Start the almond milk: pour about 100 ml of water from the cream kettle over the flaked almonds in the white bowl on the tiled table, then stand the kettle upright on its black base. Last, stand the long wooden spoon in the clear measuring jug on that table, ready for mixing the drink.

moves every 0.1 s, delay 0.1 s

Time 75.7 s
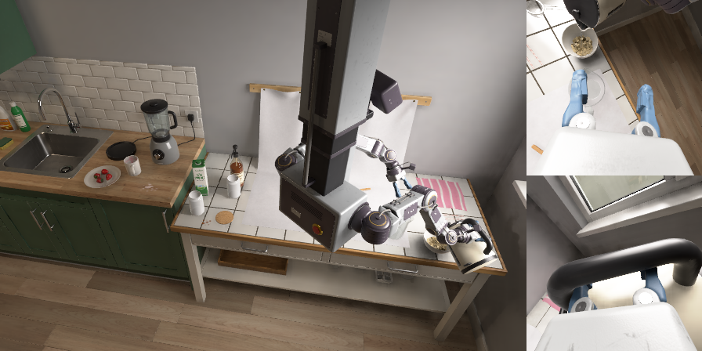C539 R734789506596510525523517404071e649731497 L659773549544573448424500435072e576710577

hold
hold
hold
hold
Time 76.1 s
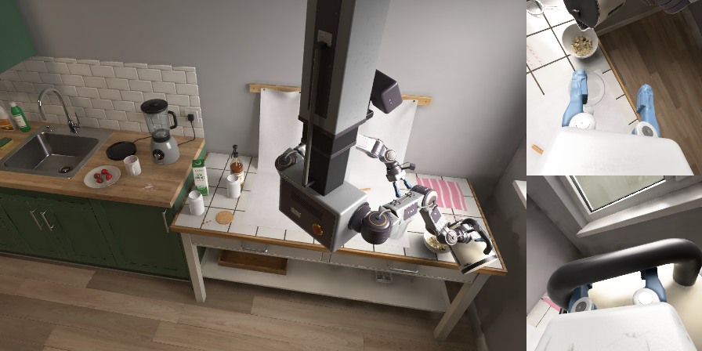C539 R734789506596510525523517404071e649731497 L659773549544573448424500435072e576710577

hold
hold
hold
hold
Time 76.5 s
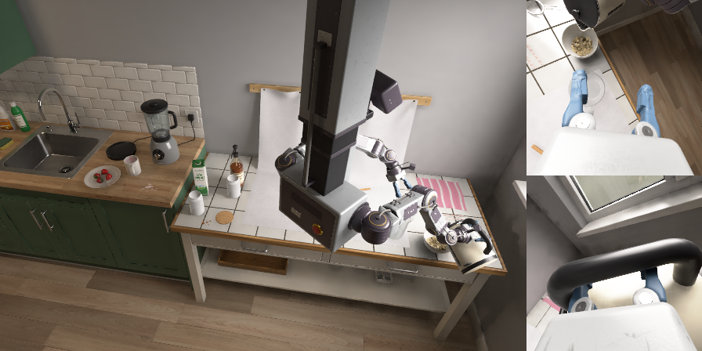C539 R734789506596510525523517404071e649731497 L659773549544573448424500435072e576710577

hold
hold
hold
hold
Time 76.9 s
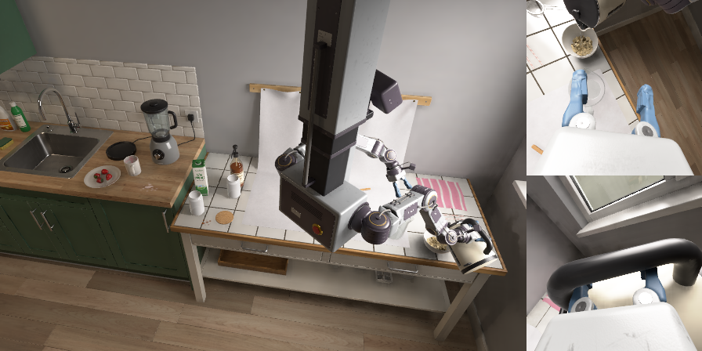C539 R734789506596510525523517404071e649731497 L659773549544573448424500435072e576710577

hold
hold
hold
hold
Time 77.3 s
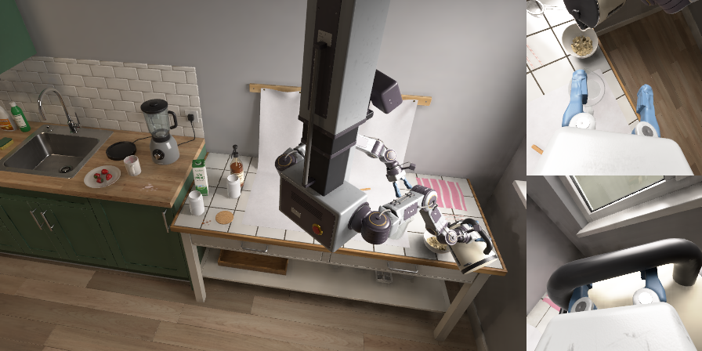C539 R734789506596510525523517404071e649731497 L659773549544573448424500435072e576710577

hold
hold
hold
hold
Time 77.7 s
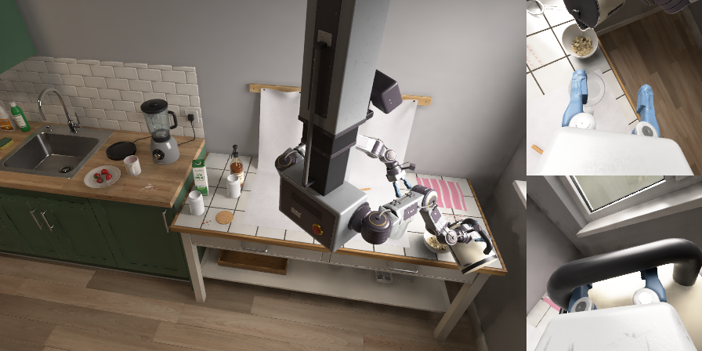C539 R734789506596510525523517404071e649731497 L659773549544573448424500435072e576710577

hold
hold
hold
hold
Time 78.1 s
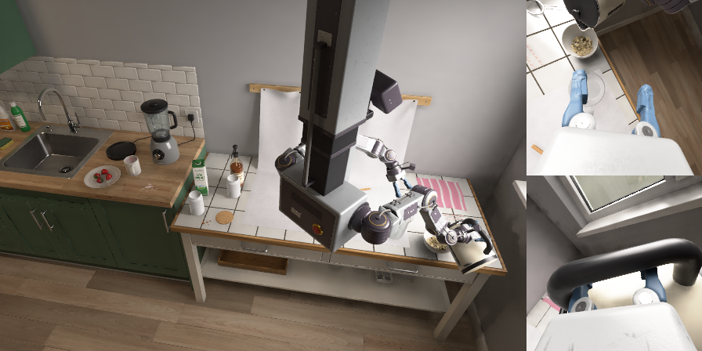C539 R734789506596510525523517404071e649731497 L659773549544573448424500435072e576710577

hold
hold
hold
hold
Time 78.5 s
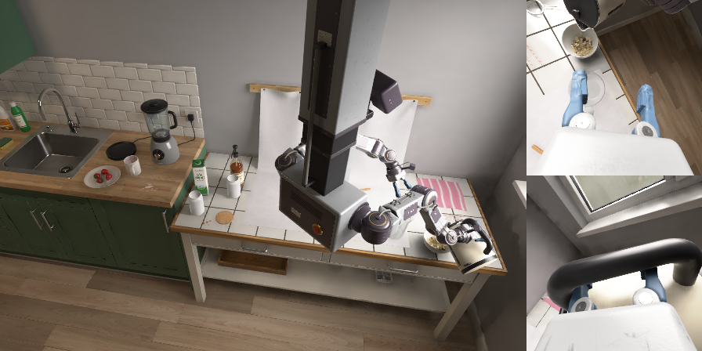C539 R734789506596510525523517404071e649731497 L659773549544573448424500435072e576710577

hold
hold
hold
hold
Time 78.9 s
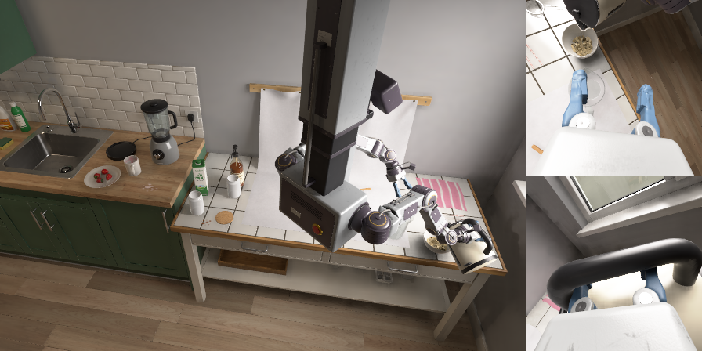C539 R734789506596510525523517404071e649731497 L659773549544573448424500435072e576710577

hold
hold
hold
hold
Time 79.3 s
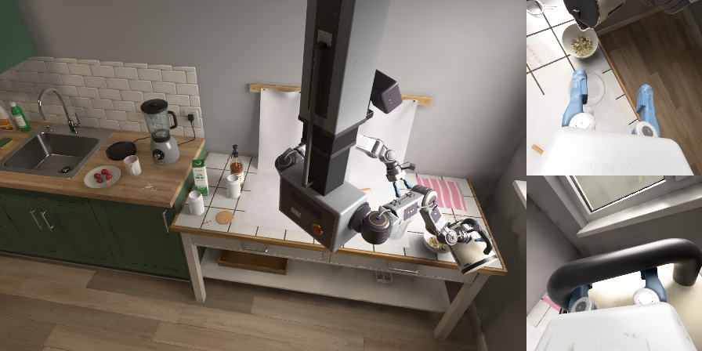C539 R734789506596510525523517404071e649731497 L659773549544573448424500435072e576710577

hold
hold
hold
hold
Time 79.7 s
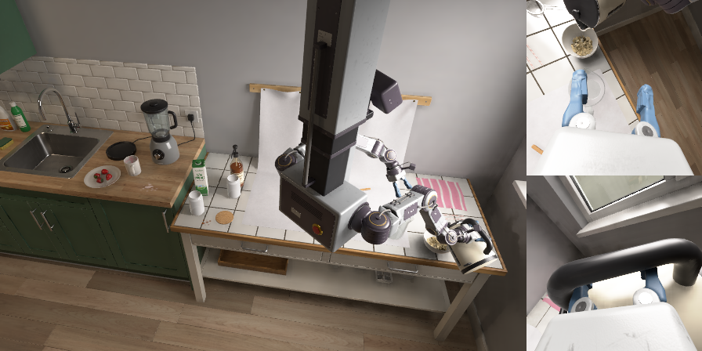C539 R734789506596510525523517404071e649731497 L659773549544573448424500435072e576710577

hold
hold
hold
hold
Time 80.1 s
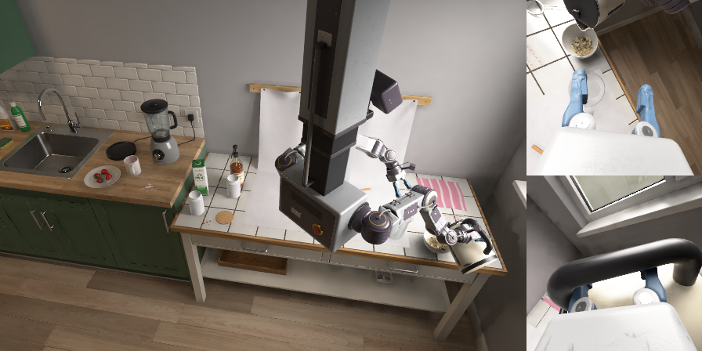C539 R734789506596510525523517404071e649731497 L659773549544573448424500435072e576710577

hold
hold
hold
hold
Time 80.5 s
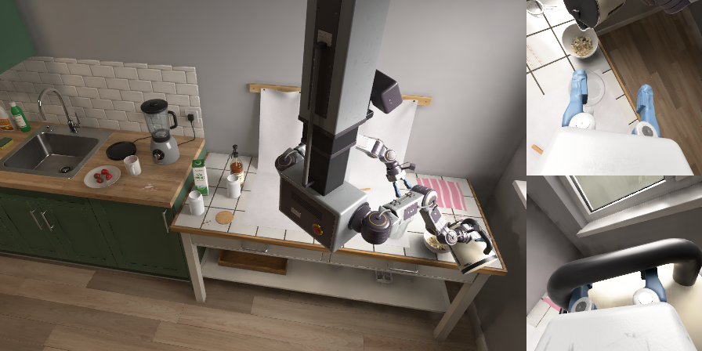C539 R734789506596510525523517404071e649731497 L659773549544573448424500435072e576710577

hold
hold
hold
hold
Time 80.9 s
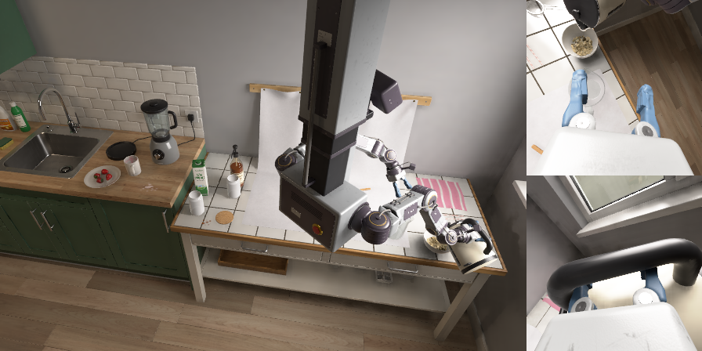C539 R734789506596510525523517404071e649731497 L659773549544573448424500435072e576710577

hold
hold
hold
hold
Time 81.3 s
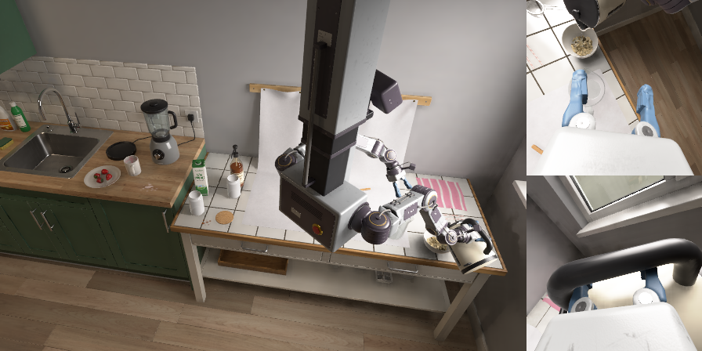C539 R734789506596510525523517404071e649731497 L659773549544573448424500435072e576710577

hold
hold
hold
hold
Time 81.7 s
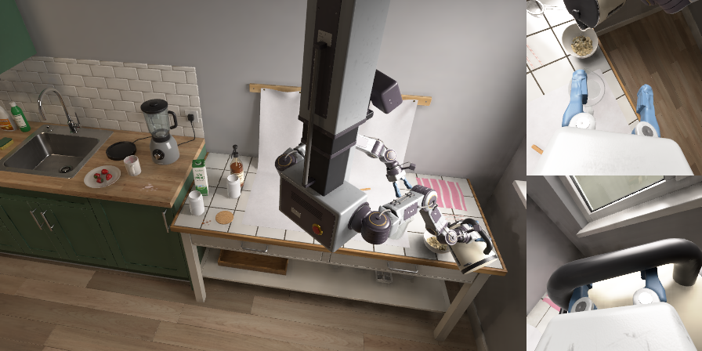C539 R734789506596510525523517404071e649731497 L659773549544573448424500435072e576710577

hold
hold
hold
hold
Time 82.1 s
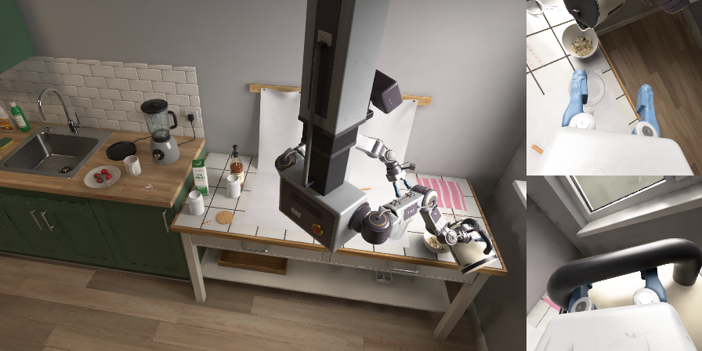C539 R734789506596510525523517404071e649731497 L659773549544573448424500435072e576710577

hold
hold
hold
hold
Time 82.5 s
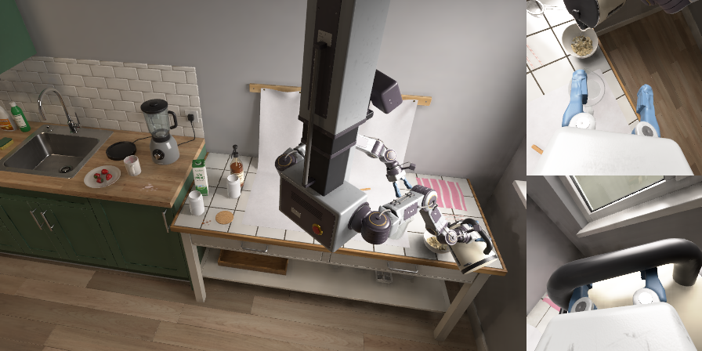C539 R734789506596510525523517404071e649731497 L659773549544573448424500435072e576710577

hold
hold
hold
hold
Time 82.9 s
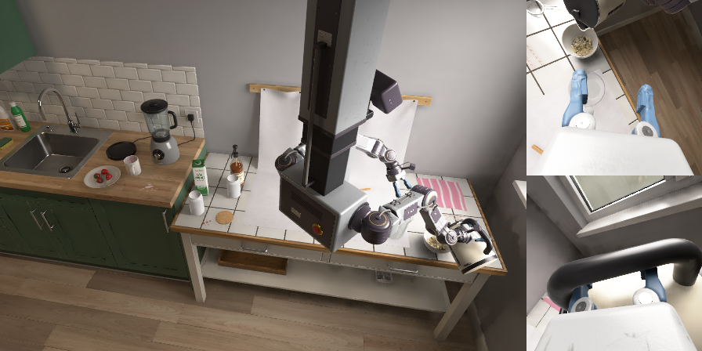C539 R734789506596510525523517404071e649731497 L659773549544573448424500435072e576710577

hold
hold
hold
hold
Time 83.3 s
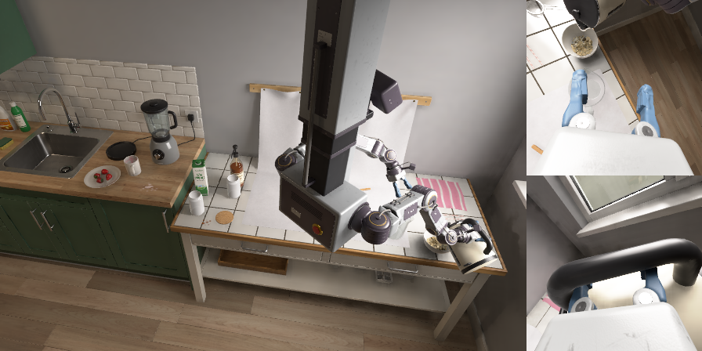C539 R734789506596510525523517404071e649731497 L659773549544573448424500435072e576710577

hold
hold
hold
hold
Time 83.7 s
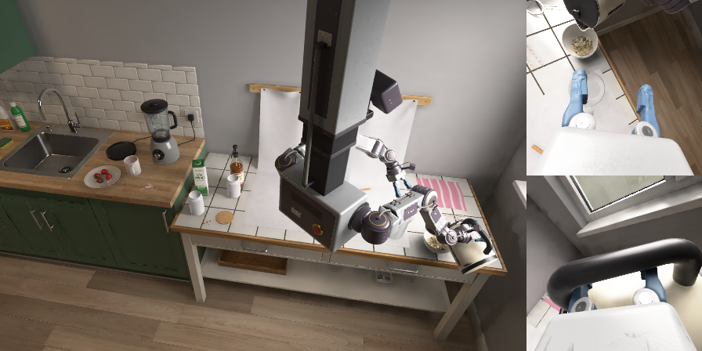C539 R734789506596510525523517404071e649731497 L659773549544573448424500435072e576710577

hold
hold
hold
hold
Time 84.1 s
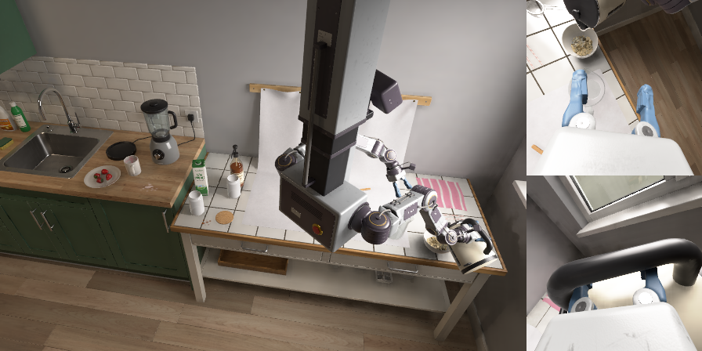C539 R734789506596510525523517404071e649731497 L659773549544573448424500435072e576710577

hold
hold
hold
hold
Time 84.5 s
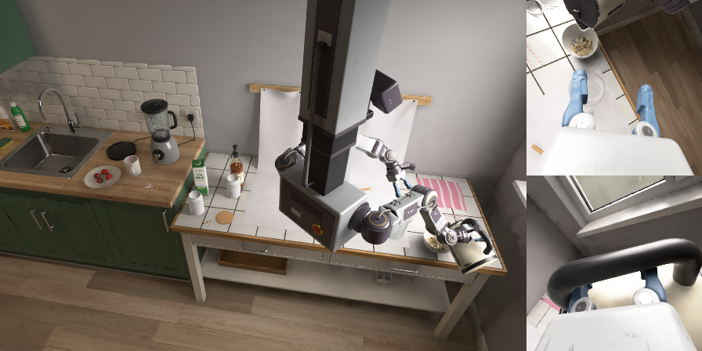C539 R734789506596510525523517404071e649731497 L659773549544573448424500435072e576710577

hold
hold
hold
hold
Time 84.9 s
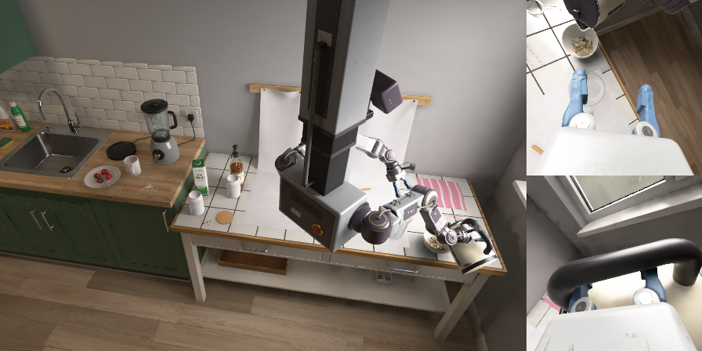C539 R734789506596510525523517404071e649731497 L659773549544573448424500435072e576710577

hold
hold
hold
hold
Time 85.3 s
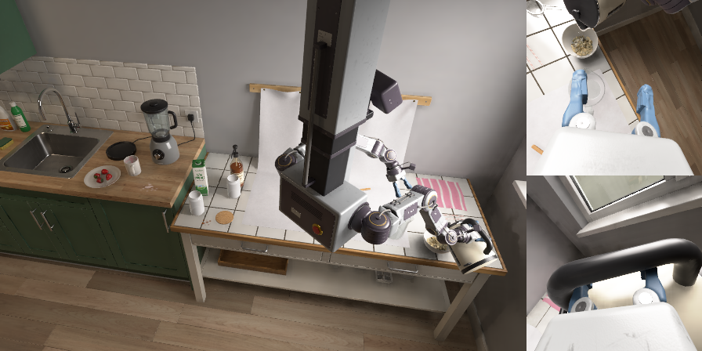C539 R734789506596510525523517404071e649731497 L659773549544573448424500435072e576710577

hold
hold
hold
hold
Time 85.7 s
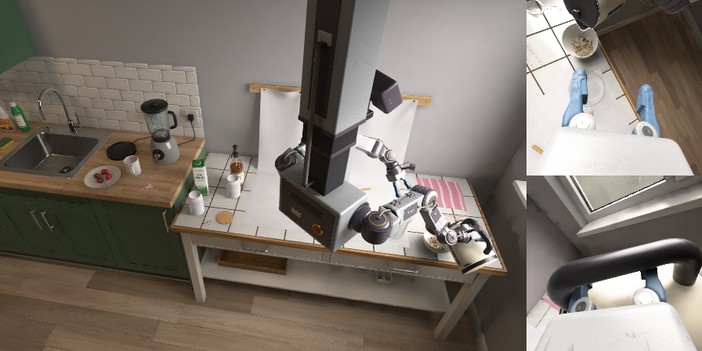C539 R734789506596510525523517404071e649731497 L659773549544573448424500435072e576710577

hold
hold
hold
hold
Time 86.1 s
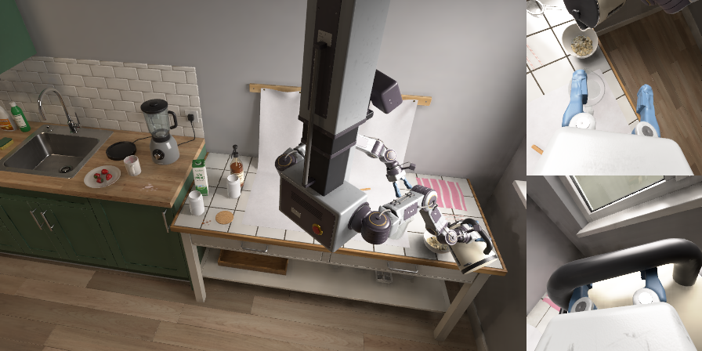C539 R734789506596510525523517404071e649731497 L659773549544573448424500435072e576710577

hold
hold
hold
hold
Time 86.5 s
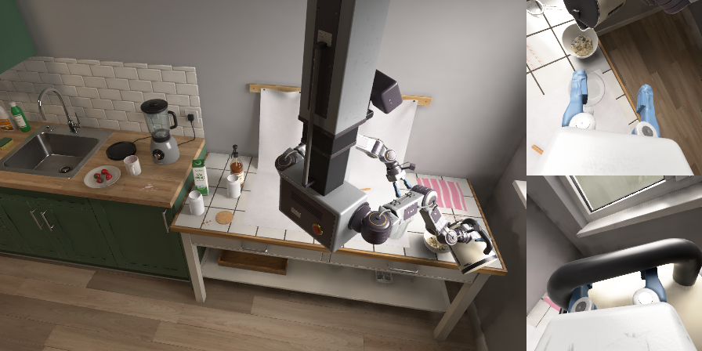C539 R734789506596510525523517404071e649731497 L659773549544573448424500435072e576710577

hold
hold
hold
hold
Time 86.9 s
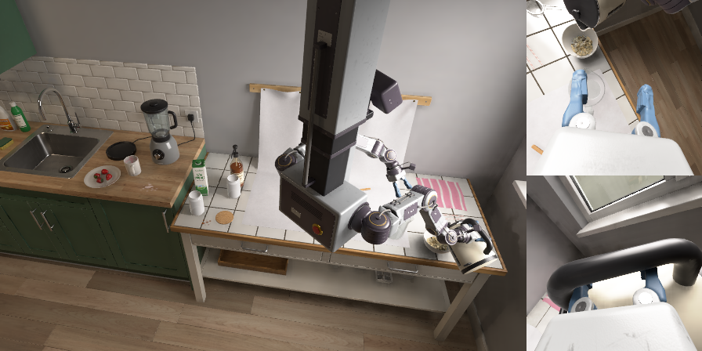C539 R734789506596510525523517404071e649731497 L659773549544573448424500435072e576710577

hold
hold
hold
hold
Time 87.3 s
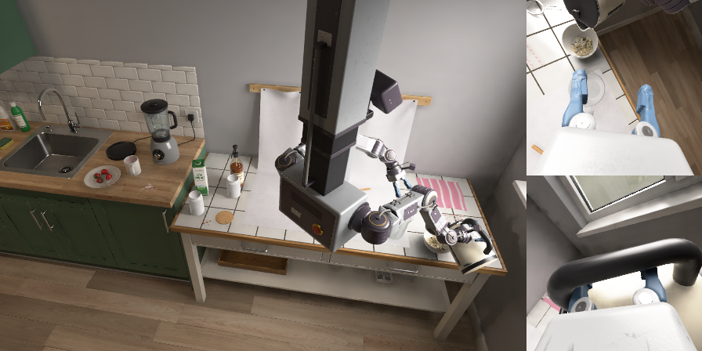C539 R734789506596510525523517404071e649731497 L659773549544573448424500435072e576710577

hold
hold
hold
hold
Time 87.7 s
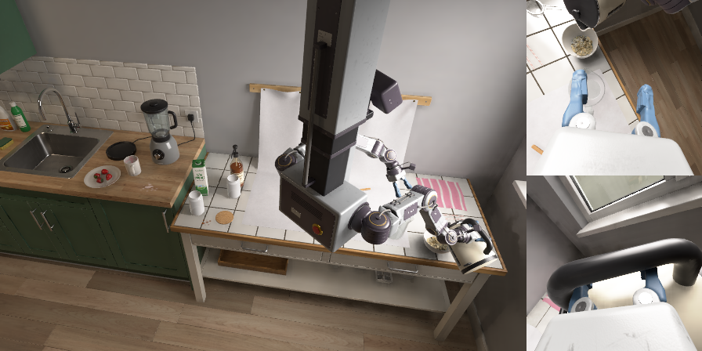C539 R734789506596510525523517404071e649731497 L659773549544573448424500435072e576710577

hold
hold
hold
hold
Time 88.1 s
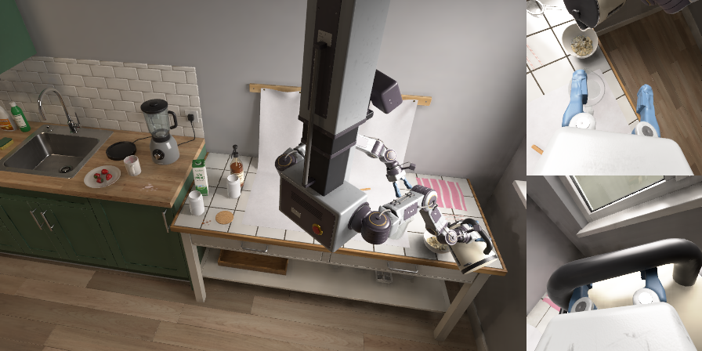C539 R734789506596510525523517404071e649731497 L659773549544573448424500435072e576710577

hold
hold
hold
hold
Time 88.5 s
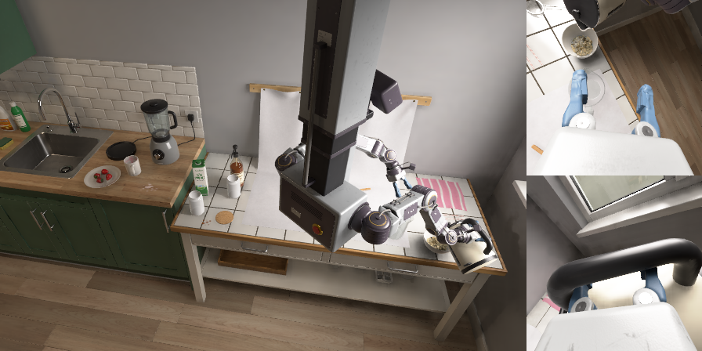C539 R734789506596510525523517404071e649731497 L659773549544573448424500435072e576710577

hold
hold
hold
hold
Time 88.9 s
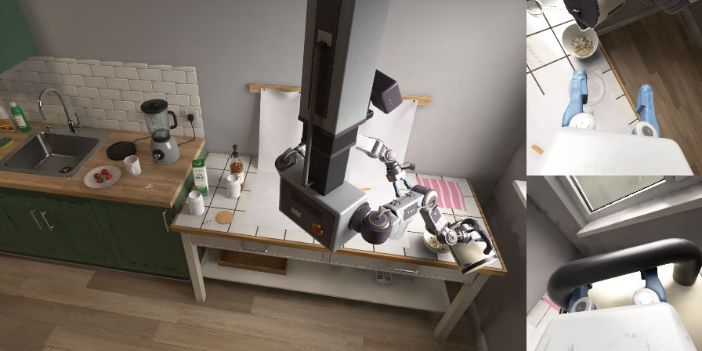C539 R734789506596510525523517404071e649731497 L659773549544573448424500435072e576710577

hold
hold
hold
hold
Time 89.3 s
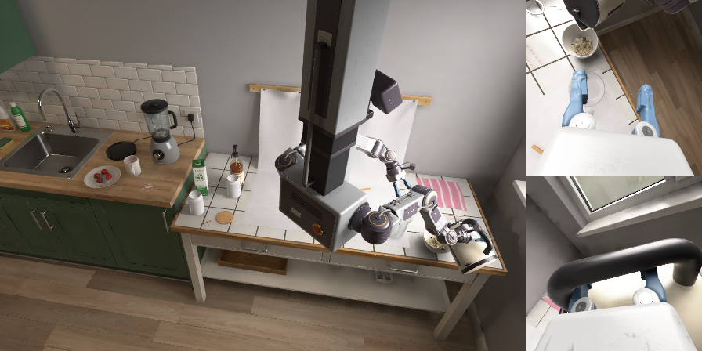C539 R734789506596510525523517404071e649731497 L659773549544573448424500435072e576710577

hold
hold
hold
hold
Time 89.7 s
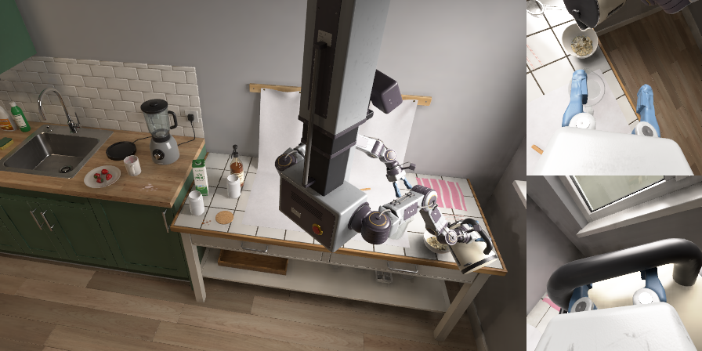C539 R734789506596510525523517404071e649731497 L659773549544573448424500435072e576710577

hold
hold
hold
hold
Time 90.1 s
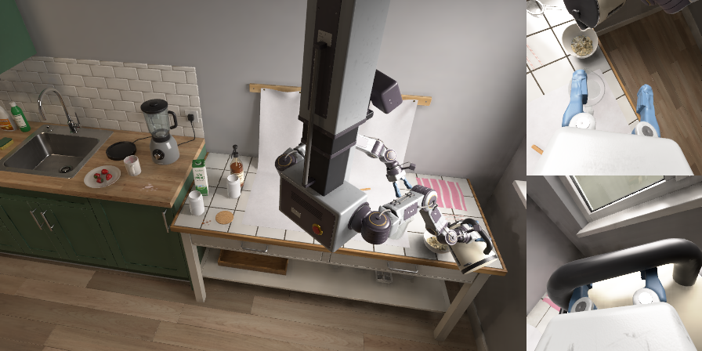C539 R734789506596510525523517404071e649731497 L659773549544573448424500435072e576710577

hold
hold
hold
hold
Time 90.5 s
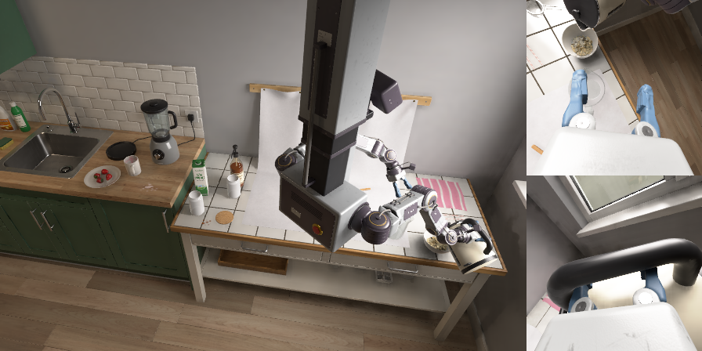C539 R734789506596510525523517404071e649731497 L659773549544573448424500435072e576710577

R501497501498500500500
R501496502497500500500
R500496502497499499500
R500495502497499499500
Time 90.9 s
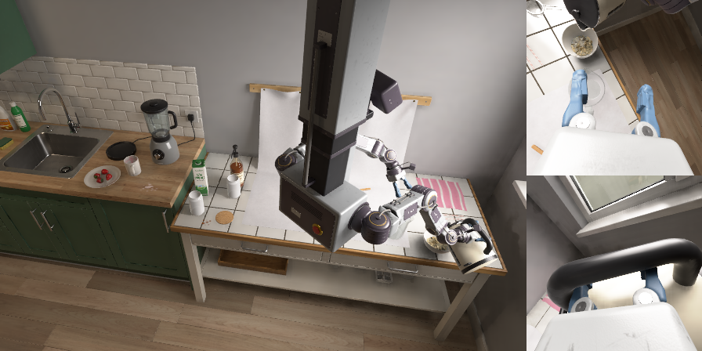C539 R734789506596510525523515404071e648731497 L659773549544573448424500435072e576710577

hold
hold
hold
hold
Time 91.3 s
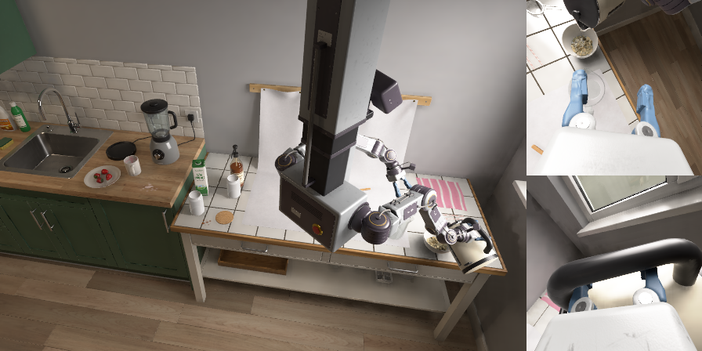C539 R734789507596509526524514404071e648731498 L659773549544573448424500435072e576710577

hold
hold
hold
hold
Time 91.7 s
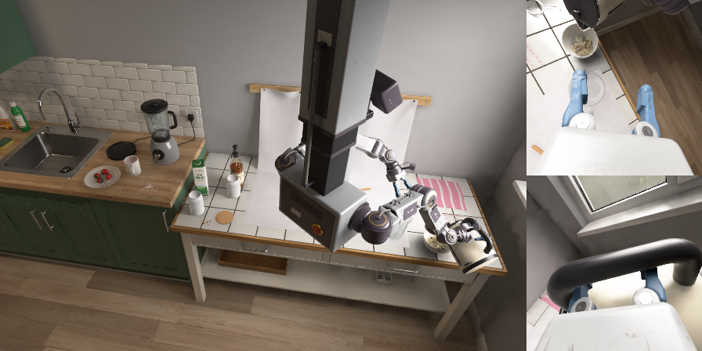C539 R734788507596509526524514404071e648731498 L659773549544573448424500435072e576710577

hold
hold
hold
hold
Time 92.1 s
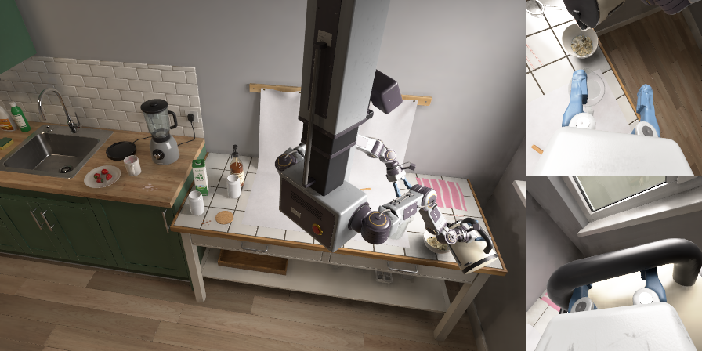C539 R734789507596509526524514404071e648731498 L659773549544573448424500435072e576710577

hold
hold
hold
hold
